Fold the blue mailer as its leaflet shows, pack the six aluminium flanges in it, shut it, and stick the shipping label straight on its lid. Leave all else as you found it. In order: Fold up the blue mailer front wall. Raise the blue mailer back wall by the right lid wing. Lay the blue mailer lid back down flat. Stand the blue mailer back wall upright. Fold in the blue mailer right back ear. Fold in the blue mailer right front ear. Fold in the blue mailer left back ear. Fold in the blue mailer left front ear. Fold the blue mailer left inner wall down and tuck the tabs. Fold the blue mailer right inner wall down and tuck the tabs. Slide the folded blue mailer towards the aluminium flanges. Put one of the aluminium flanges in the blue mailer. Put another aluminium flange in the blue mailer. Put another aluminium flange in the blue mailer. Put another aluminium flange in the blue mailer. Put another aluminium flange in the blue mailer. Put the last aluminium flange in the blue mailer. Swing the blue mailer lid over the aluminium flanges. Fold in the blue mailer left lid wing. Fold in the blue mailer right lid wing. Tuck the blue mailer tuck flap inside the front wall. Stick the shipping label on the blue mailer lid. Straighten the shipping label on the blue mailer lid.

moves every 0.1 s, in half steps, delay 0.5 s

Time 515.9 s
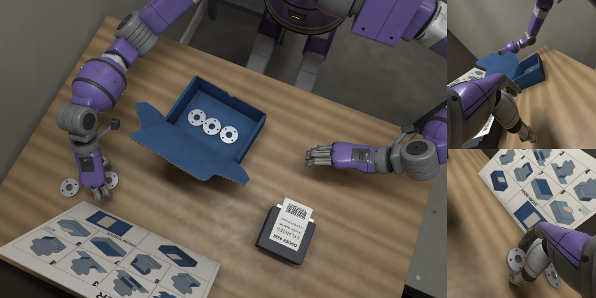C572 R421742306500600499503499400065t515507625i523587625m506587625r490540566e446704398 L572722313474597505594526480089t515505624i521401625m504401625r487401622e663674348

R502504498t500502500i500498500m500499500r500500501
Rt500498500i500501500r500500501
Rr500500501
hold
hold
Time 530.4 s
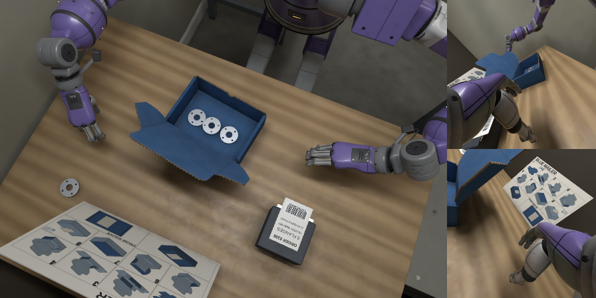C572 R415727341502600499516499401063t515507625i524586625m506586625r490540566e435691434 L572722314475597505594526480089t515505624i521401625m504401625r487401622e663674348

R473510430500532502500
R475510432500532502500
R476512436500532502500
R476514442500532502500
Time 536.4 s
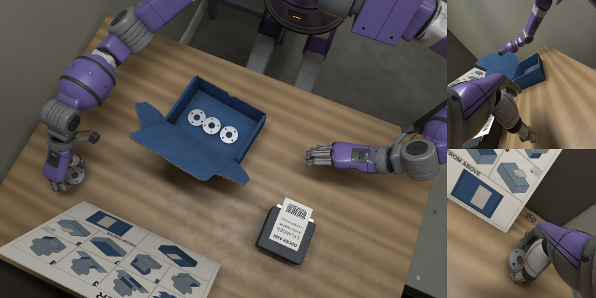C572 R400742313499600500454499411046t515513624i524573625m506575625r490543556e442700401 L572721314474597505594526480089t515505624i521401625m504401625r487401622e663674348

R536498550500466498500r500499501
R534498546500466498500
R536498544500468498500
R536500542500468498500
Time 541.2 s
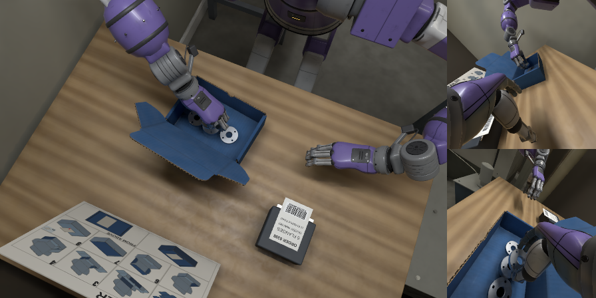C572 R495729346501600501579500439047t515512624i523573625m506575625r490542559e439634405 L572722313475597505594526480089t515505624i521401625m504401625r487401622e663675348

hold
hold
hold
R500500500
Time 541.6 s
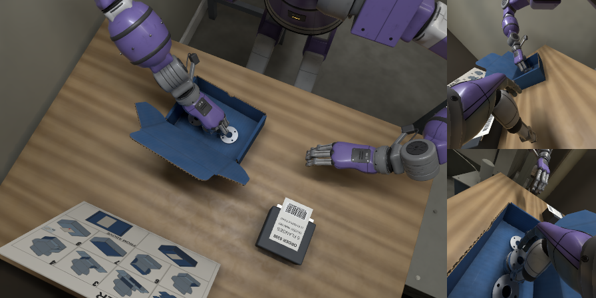C572 R496737346501600500579499439047t514512625i524573625m507575625r490542559e440637398 L572721313474597505594526480089t515505624i521401625m504401625r487401622e663674348

R500504500
R500506500
R500508500
R500508500t501508499
R500508500
R500500500
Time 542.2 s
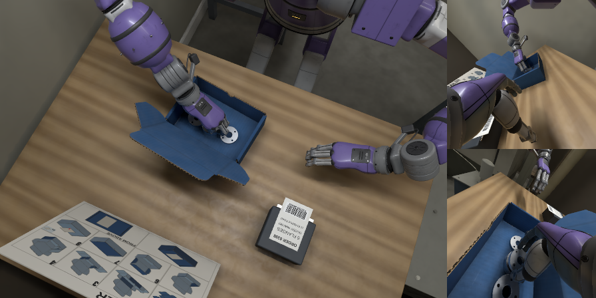C572 R496737346501600500579499439047t514512625i524573625m507575625r490542559e440636397 L572722313474597506594526480089t515505624i521401625m504401625r487401622e663674348

hold
hold
hold
hold
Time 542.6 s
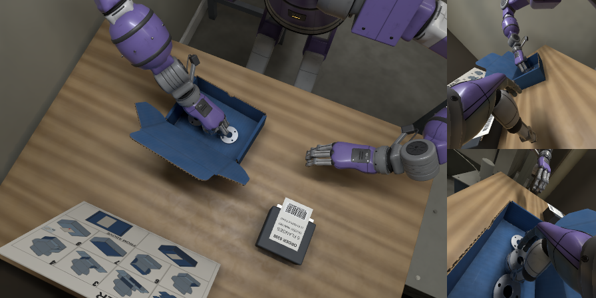C572 R496738346501600500579499439047t514512625i524573625m507575625r490542559e441636396 L572721313474597505594526480089t515505624i521401625m504401625r487401622e663674348

hold
Rt501506500i500498500m499497500
Rt500503500i500499500m500499500
Rt500499500i500501500m501500500
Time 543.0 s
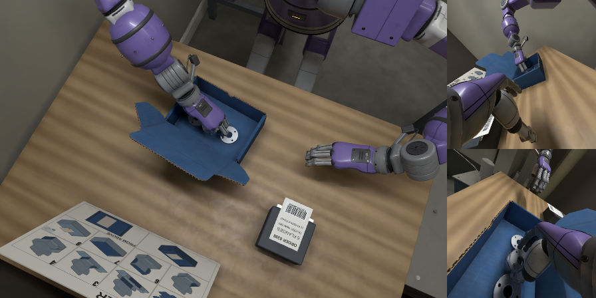C572 R496738346501600500579499439047t514512624i524573625m507575625r490542559e441636396 L572722313474597505594526480089t515505624i521401625m504401625r487401622e663674348

Rt500499500m501501500
Rt500498500i500502500m500502500
Rt500498500i500502500m500503500
Rt500496500i500505500m500505500
Rt500496500i500509500m500508500r500499503
Rt500498500i500509500m499506500r500499505
Rt501500500r500499505
Rr500499504
Rt500501500
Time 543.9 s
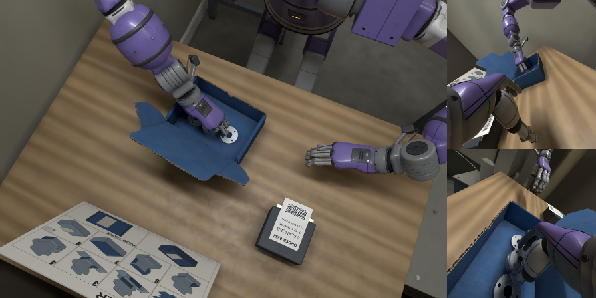C572 R496738346501600500579499439052t514510624i524575625m507578626r490542559e441636396 L572722313474597505594526480089t515505624i521401625m504401625r487401622e663674348

Rt500501500
hold
hold
R500480500i500501500m500501500
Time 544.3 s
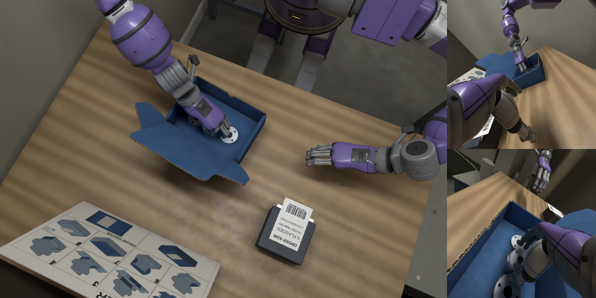C572 R496738346501600500579499439063t515507624i524585625m506585626r490540564e441636396 L572722313474597505594526480089t515505624i521401625m504401625r487401622e663674348

R498456502t500499500
R494428504
R488416510
R474436518
R458468528
R438490540500500500500
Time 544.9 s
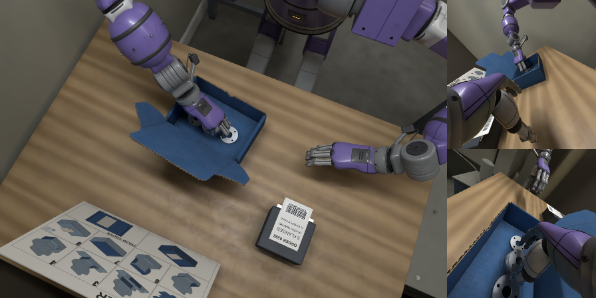C572 R496735346501600500579499439062t515508624i524585625m506585626r490540566e440636397 L572722313474597506594526480089t515505624i521401625m504401625r487401622e663674348

R424498549e479558608
R410500557
R404502559
R406504557
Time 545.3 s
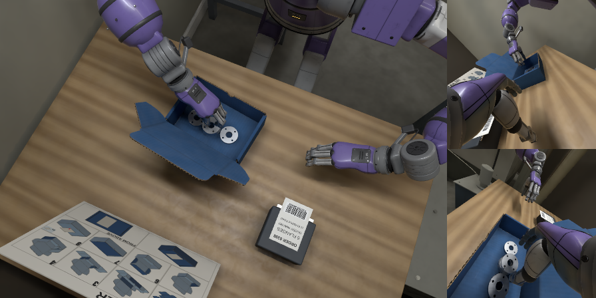C572 R490721349501600500579499439064t515507624i524586625m506586626r490540566e435638417 L572722313474596506594526480089t515505624i521401625m504401625r487401622e663674348

R412506551
R422514547
R436524540502500502500
R446542534
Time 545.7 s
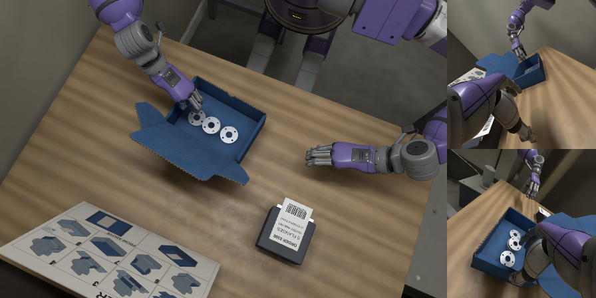C572 R472720361501600499579498439064t515507624i524586625m506586626r490540566e432655443 L572722313474596506594526480089t515505624i521401625m504401625r487401622e663674348

R458556524
R472554518
R482538510
R492520506
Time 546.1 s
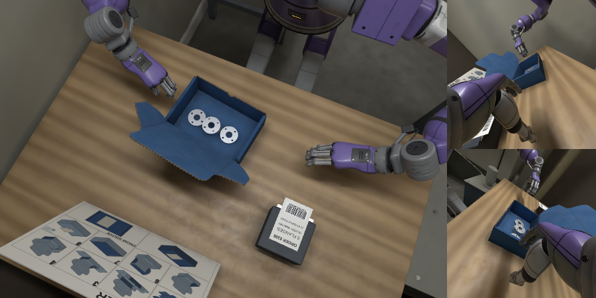C572 R456723371502600498579498439064t515507624i524586625m506586626r490540566e438681456 L572722313474596506594526480089t515505624i521401625m504401625r487401622e663674348

hold
hold
R500500500
hold
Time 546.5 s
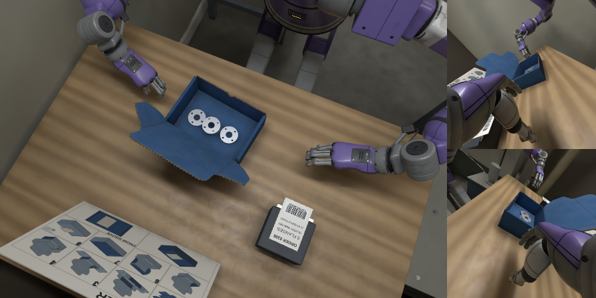C572 R449733375501600499579498439064t515507624i524586625m506586626r490540566e440686459 L572722313474597505594526480089t515505624i521401625m504401625r487401622e663674348

Re506526496
Re516556492
Re524574484
Re528574478
Re530572472
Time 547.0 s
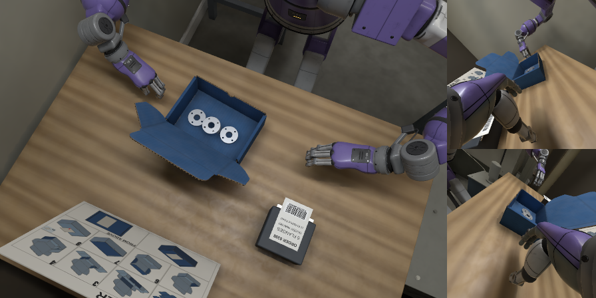C572 R449734375501600499579499439064t515507624i524586625m506586626r490540566e441687459 L572722313474597505594526480089t515505624i521401625m504401625r487401622e663674348

Re532572466
Re532568460
Re526550466
hold
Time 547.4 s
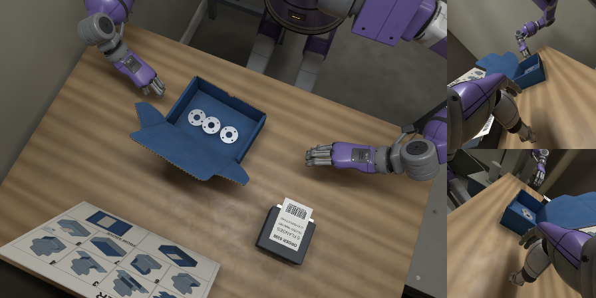C572 R449734375501600499579499439064t515507624i524586625m506586626r490540566e445700457 L572721313474597505594526480089t515505624i521401625m504401625r487401622e663674348

hold
R488500490500506500500e488488502
R476500478500516500500e480476502
R462500466500526500500
